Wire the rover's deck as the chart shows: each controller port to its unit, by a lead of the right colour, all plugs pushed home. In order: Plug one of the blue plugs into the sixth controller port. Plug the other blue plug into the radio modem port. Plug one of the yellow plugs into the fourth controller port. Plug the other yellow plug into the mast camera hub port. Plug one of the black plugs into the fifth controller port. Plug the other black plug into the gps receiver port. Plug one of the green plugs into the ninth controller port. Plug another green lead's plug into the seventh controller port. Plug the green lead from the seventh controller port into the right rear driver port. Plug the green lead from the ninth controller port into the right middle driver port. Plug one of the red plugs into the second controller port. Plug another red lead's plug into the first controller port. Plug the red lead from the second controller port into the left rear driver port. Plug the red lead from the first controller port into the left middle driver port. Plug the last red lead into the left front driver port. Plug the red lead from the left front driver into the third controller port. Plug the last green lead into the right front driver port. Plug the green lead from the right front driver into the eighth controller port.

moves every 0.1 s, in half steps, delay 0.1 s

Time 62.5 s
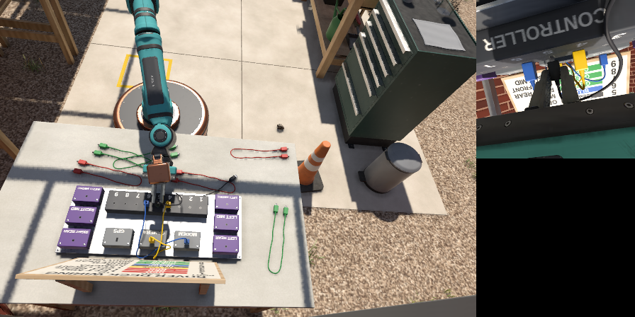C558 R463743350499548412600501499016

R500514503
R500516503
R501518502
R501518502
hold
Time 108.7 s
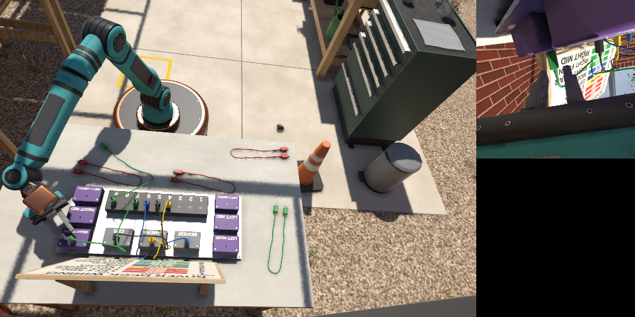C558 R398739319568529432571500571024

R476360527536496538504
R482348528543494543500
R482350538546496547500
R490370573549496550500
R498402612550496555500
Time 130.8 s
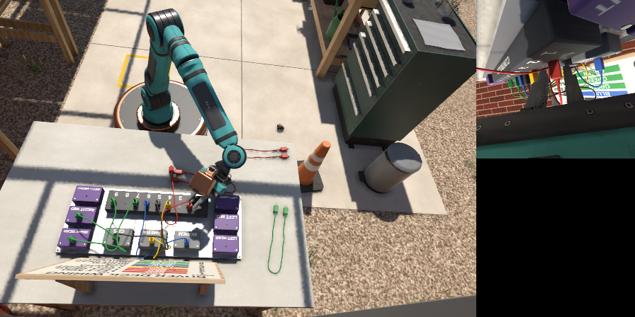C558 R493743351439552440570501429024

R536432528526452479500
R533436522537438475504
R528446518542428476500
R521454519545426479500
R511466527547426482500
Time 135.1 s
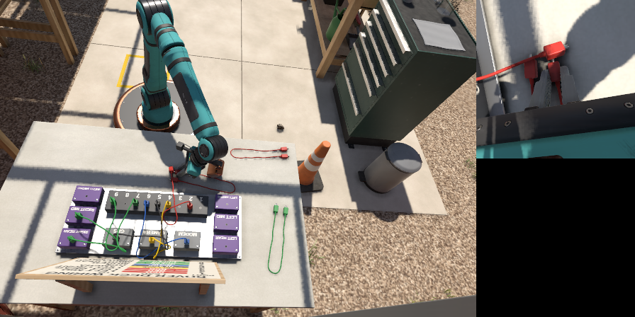C558 R477759391448585501501500600016

R507478499499506496500
R517458496499514486500
R540438488496530470500
R557428482492544455500
R572424475487556446500
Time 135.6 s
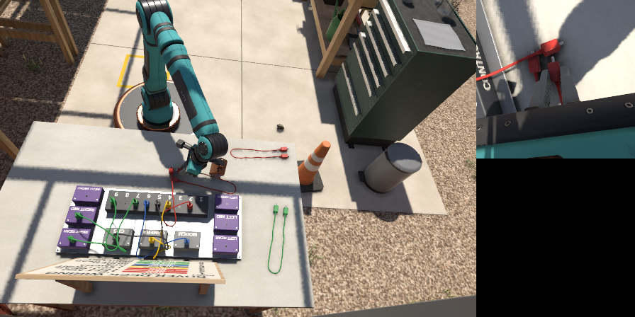C558 R480754390453588503508500600016

R580422471483560441500
R582418467478560441500
R582416464472560443500
R578416460466560445500
R571418455461562446500
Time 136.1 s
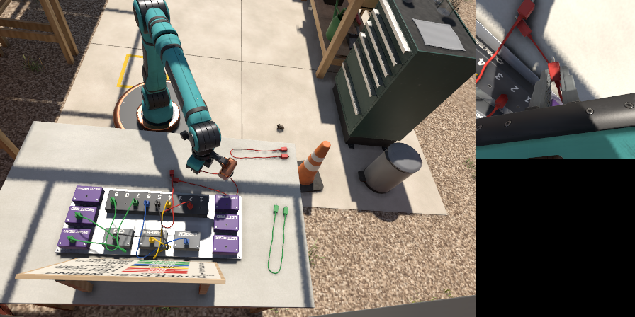C558 R498737383497600501551501586016

R561422448457562450500
R549430440452562454500
R530446429449560459500
R510462420445560465500
R485486409442562470500
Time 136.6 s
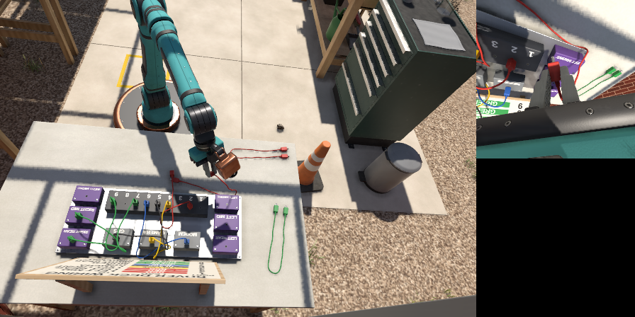C558 R509724371522592467583500556016

R468506407440562477500
R464526421444556481500
R468536438449548488500
R475540456455540493500
R480542470461534496500
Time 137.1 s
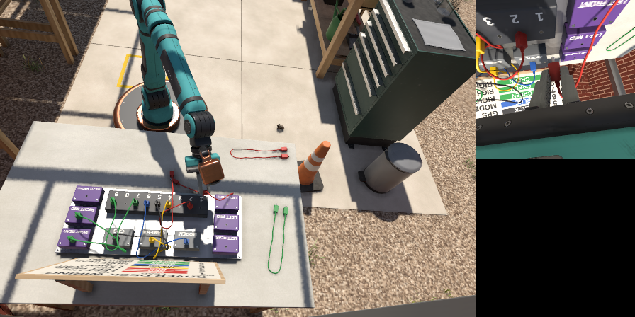C558 R504726355515571431598500521016

R485546479467528498500
R487552484473522499500
R491550492482516500500
R495542497
R498528501
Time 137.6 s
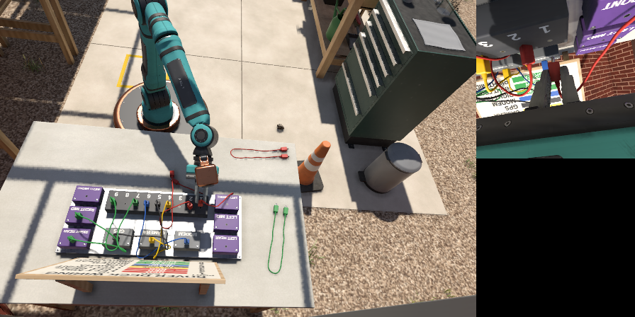C558 R501738349500553415600501501016

hold
hold
hold
R497498503
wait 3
R500498503
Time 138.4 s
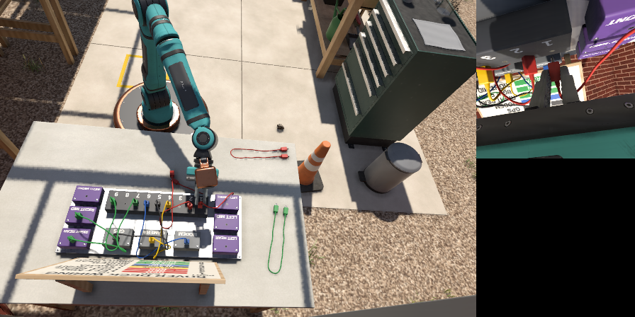C558 R501741349499552415600501500016

R501500504
R502504506
R502504506
R503506503
R498508501
R498510501
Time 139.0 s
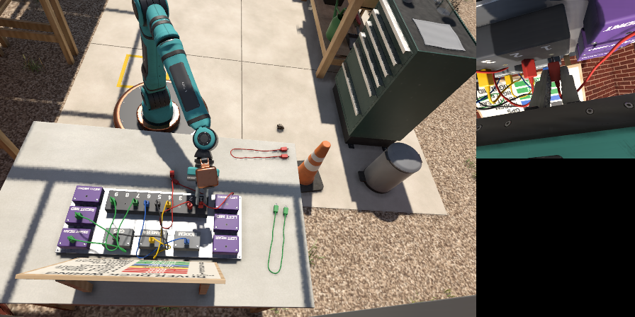C558 R502742350499552414600501500016

R497510503
R500510503499500498500
R500512503
R500514503
R500516503
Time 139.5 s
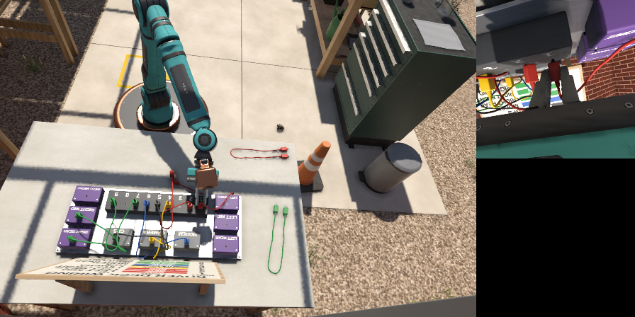C558 R501744350499551414600500499016

R498516501
hold
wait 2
R501504504
R499500506503500500515
R501500507503500500508
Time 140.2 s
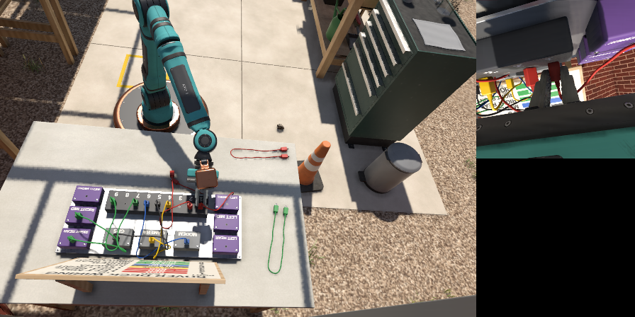C558 R501745350499550414600500499016

hold
R498494504
R498492504
R497480515
R498462530502500499500
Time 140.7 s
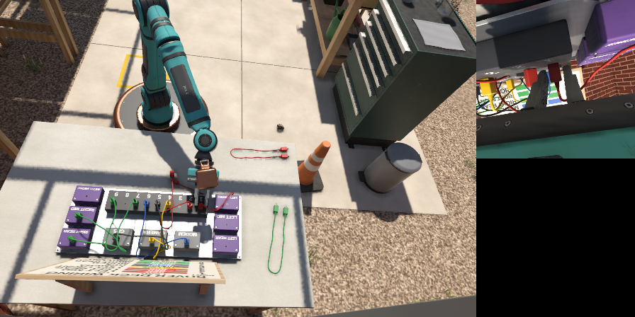C558 R502745350499552414600501499024

R499440547509500498500
R501424556517498499504
R496422555531498500500
R494428549541496500500
R482440548551494500500
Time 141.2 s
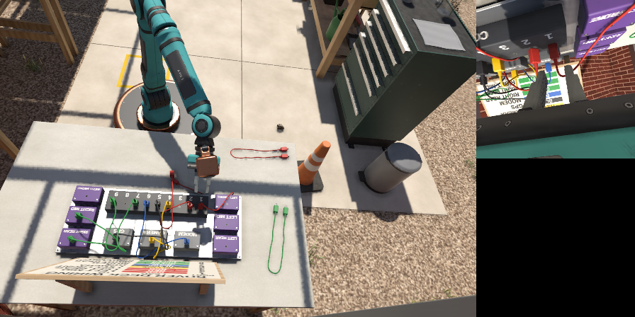C558 R501734358499558419600501500028

R457460561562492501500
R424482578575490501500
R394510592584490501500
R377534595587490502505
R378558597588490503500
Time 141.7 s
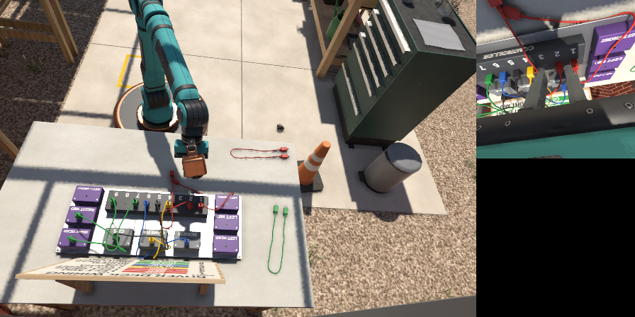C558 R488728373502590457600501506028

R390572590582490506497
R419578571566492505500
R448572550546496506500
R472550528
R486524514513500503500
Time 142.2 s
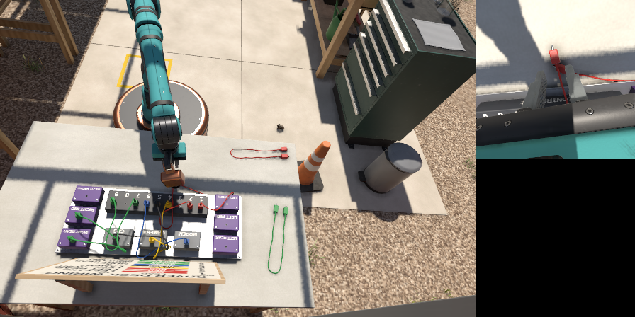C558 R471742387500600503599500512030

hold
hold
hold
hold
hold
R502516499496496501503
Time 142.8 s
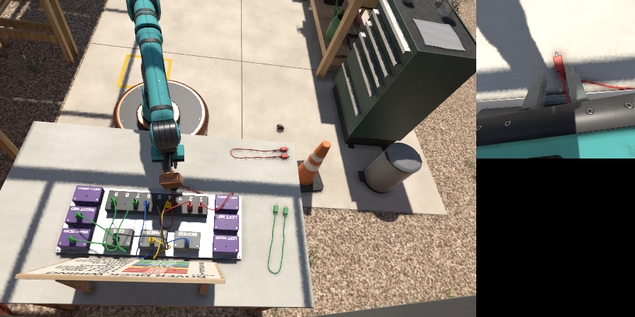C558 R470744388499600507599500512030

R505534496492492499500
R508554494489488499494
R509560495489488499500
R506556498492490499500
R503546500
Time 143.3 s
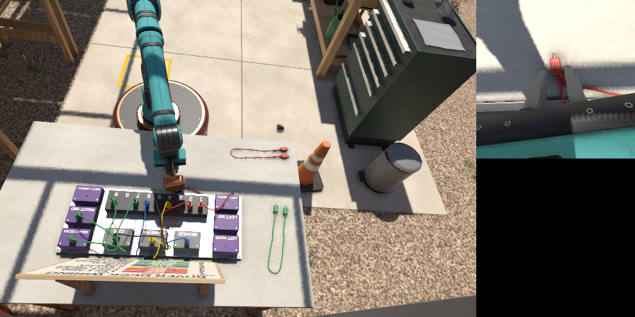C558 R471753387499600501598501518027

R498530501
hold
hold
R500498503499500498473
hold
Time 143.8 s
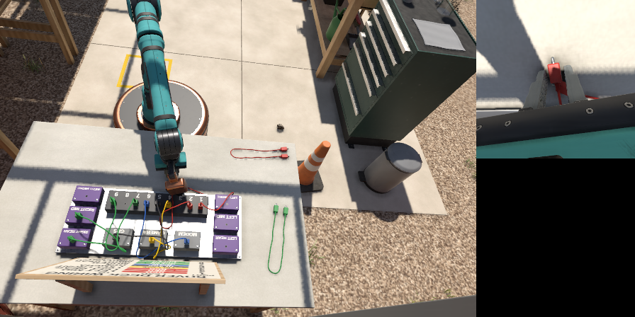C558 R471759387499600500598501520027

hold
hold
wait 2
R503474497497502500500
R508450488493504501500
R522414467483510498500
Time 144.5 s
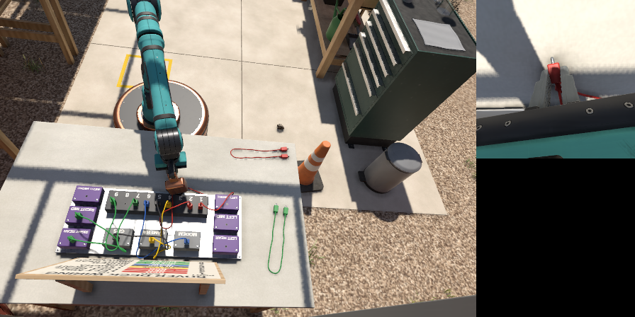C558 R472757387500600499598500519016

R531390444473514496500
R539372424465520495500
R543366416461522496500
R546362414459522497500
R551360414460522499500
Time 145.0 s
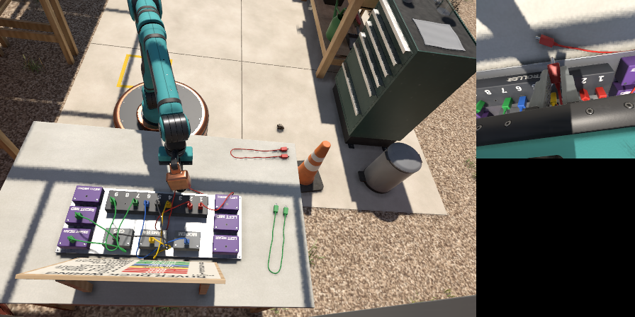C558 R479734374501598479600501507016

R553356413460522499500
R553354413460522502500
R553358413458522503500
R553368410455524505500
R567398402449528508500
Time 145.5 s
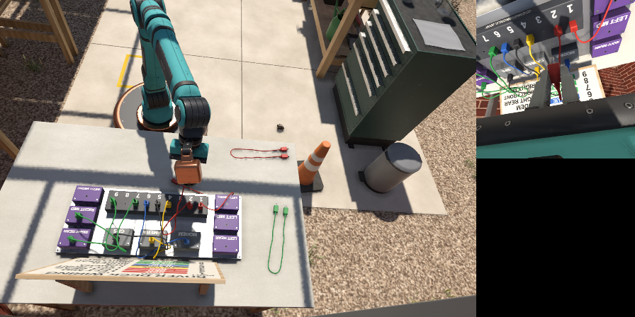C558 R490706356495588454600501491016

R579434394445530509500
R592494391445530511500
R596544393449528513500
R591582400453526515500
R585600408457524514500
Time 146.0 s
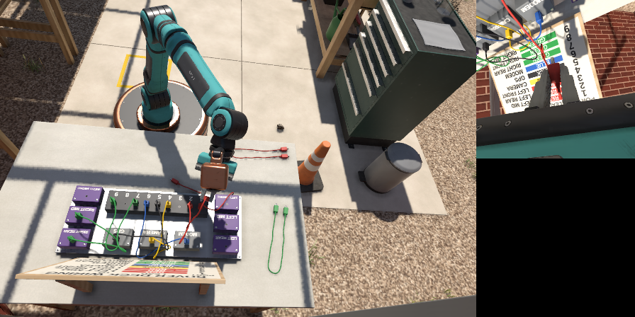C558 R505698336479569430596501472016

R574608414460522514500
R566614423461522516500
R556622436464522519500
R547626454465520518500
R533612471473516514500
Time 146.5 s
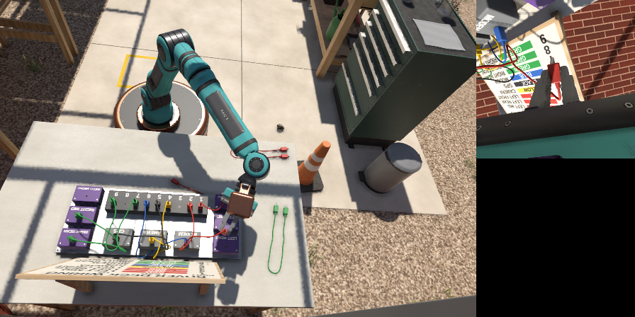C558 R521721318461544419590500456016

R519592485482510510500
R506560492491506505500
R500538497
R498518501
hold
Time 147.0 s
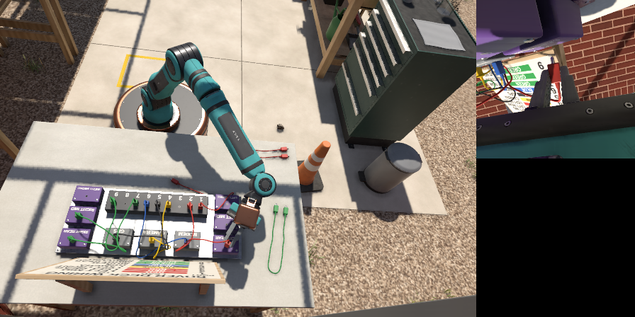C558 R526739314452530418586500449016

hold
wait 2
R500498503
R498502504
R499506506
R498510507
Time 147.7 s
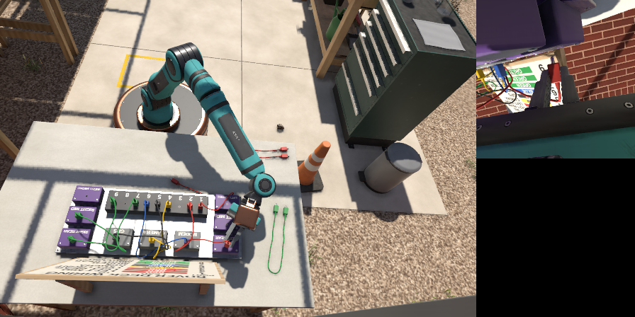C558 R526741314452531418586500449016

R499510506
R497510503
R497510500
R497510500
R497512500
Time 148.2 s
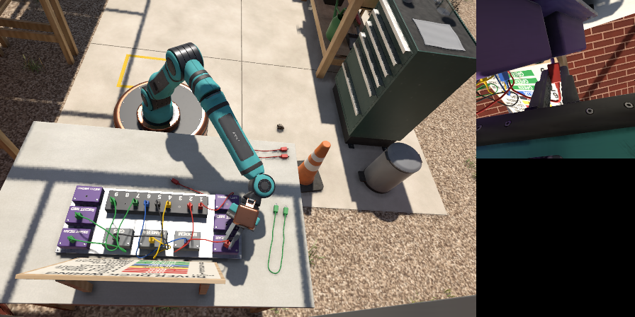C558 R526743315452531418586500449016

R497510500
R497512500
R497514500
R497516500
hold
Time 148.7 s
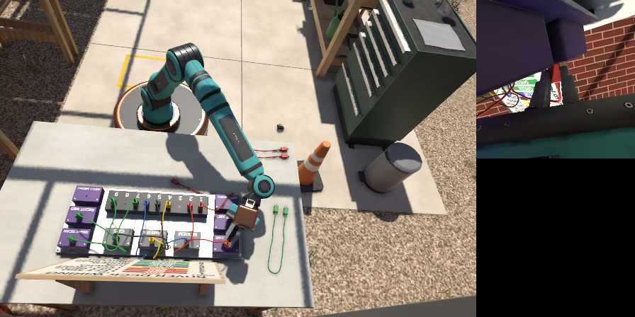C558 R526744315452530418586500449016

R497512500
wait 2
R497504500
R499498498503500500515
R499498498503500500508
R500492503
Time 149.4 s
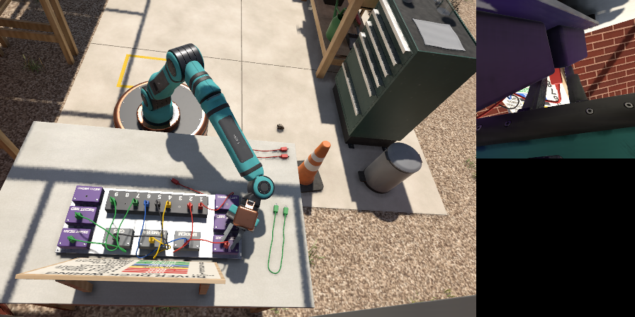C558 R526745315452530418586500449029

R505478519
R513462535502498499500
R523432544506490495500
R528404544514478491500
R526376535526462487500
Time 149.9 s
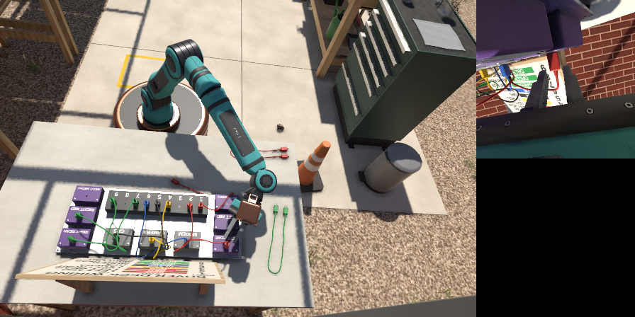C558 R528739319454533417588501452024

R523358528537448485504
R516350526543442486500
R512350531545438486500
R491372546548436492500
R467398563550432495500
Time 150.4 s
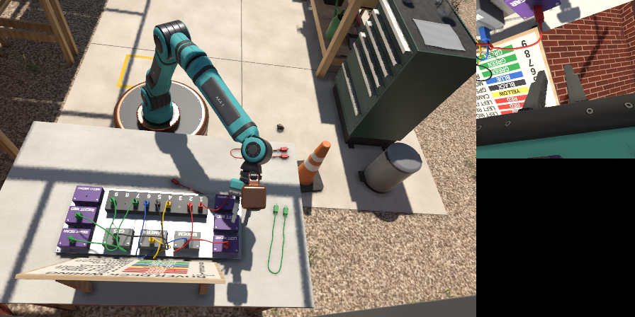C558 R532712325487558419599502485028

R436428583551430500500
R415452598551430502500
R398476609550432508500
R386494613549434512500
R380524613548434521500
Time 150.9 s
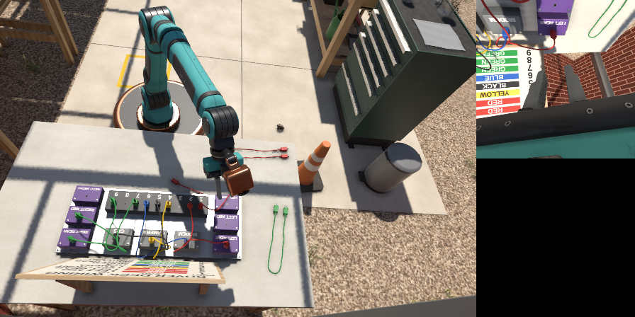C558 R517700343517583446594502533028

R379552608546432525500
R387588602545432530500
R399614595542434533504
R409630585539436535500
R413638576534438539500
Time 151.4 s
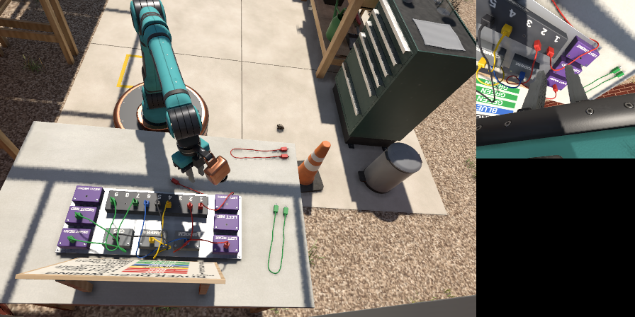C558 R496711362518596479572502570029

R412638572531438542500
R413638571527440543500
R428622561519450536500
R450604546513464528500
R472568528507480518503
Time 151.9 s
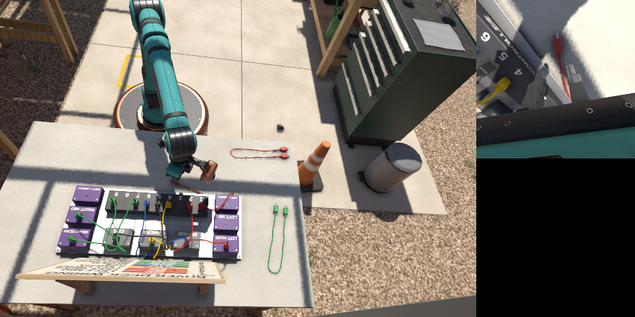C558 R478742377492600502533501595032

R486536514
R492512506501498502495
hold
R497498503
R498496501500500500500
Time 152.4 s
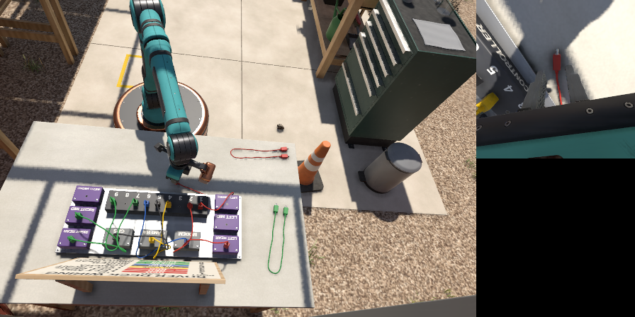C558 R475748379487599503527500596030

hold
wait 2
R498522504499508496500
R497546505496516493500
R495562507496518493500
R496560508496514493500
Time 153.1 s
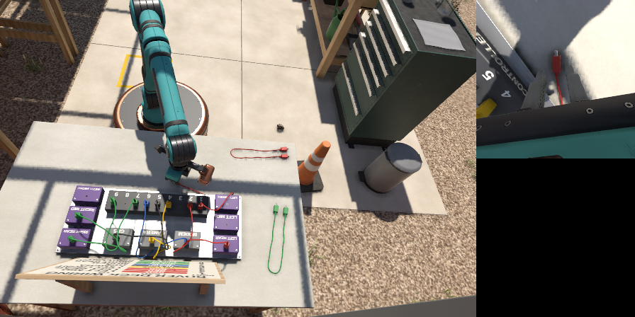C558 R475751379489599503530500595030

R498540507
hold
R500504503
R500498503500500500470
hold
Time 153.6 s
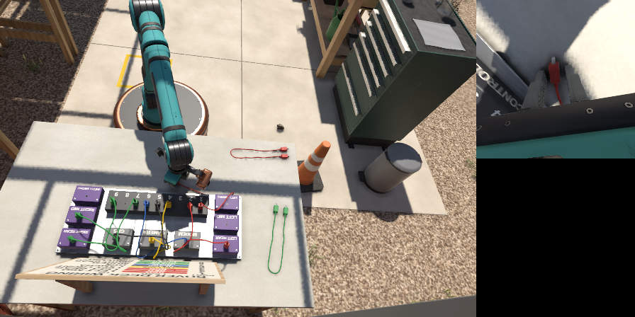C558 R475760380492600503536500593030

hold
hold
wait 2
R488480510500496500500
R472464523500488500500
R433462544499474498500
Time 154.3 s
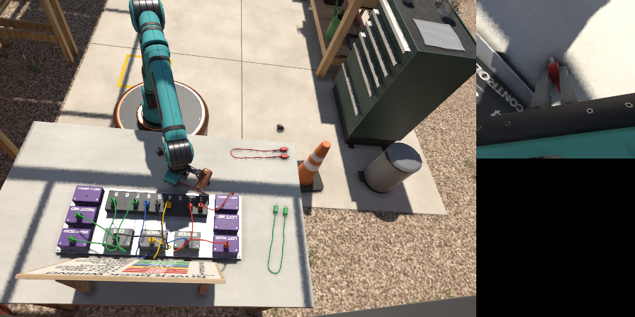C558 R475759380492600503536500593013

R401476560499462498500
R403508556499462498500
R432530540500468500500
R467534519
R488522507501490502514
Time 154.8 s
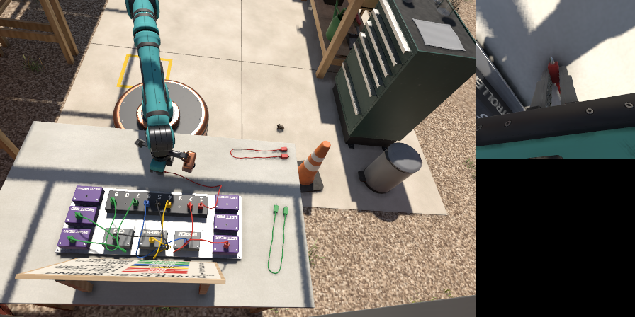C558 R460757389493600500515501599013

R495506504500496500505
hold
hold
R498496501500502503500
R498494501500502513500
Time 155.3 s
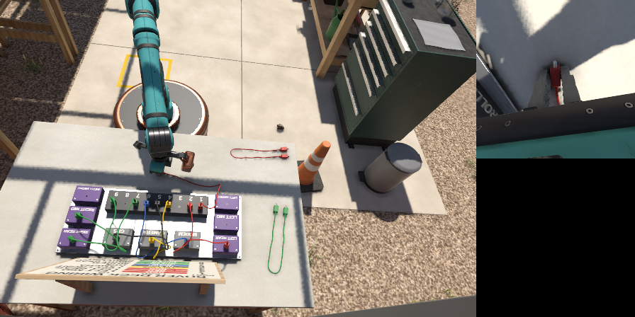C558 R458760390492600500510500600018

R497492500502500524500
R498492501504500533500
R498492501505500537500
R498494501506500539500
R498494501506500539500
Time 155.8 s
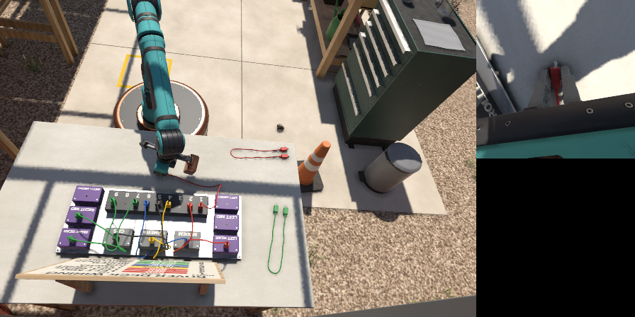C558 R458759390474597502510501599018

R496494501504500540500
R495494504505500537500
R495496504503500526500
R497496503501500514500
R497496503
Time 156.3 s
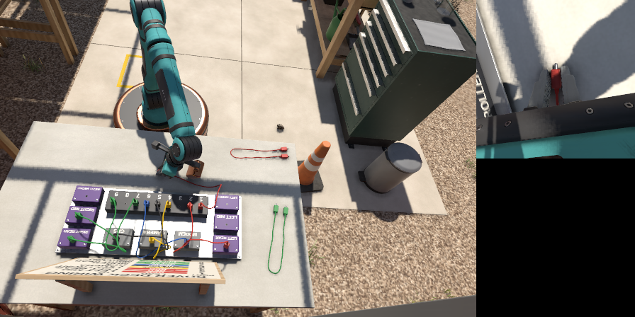C558 R457758390451587505510500599018

hold
hold
hold
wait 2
R508498501500500500503
R516498500500500500491
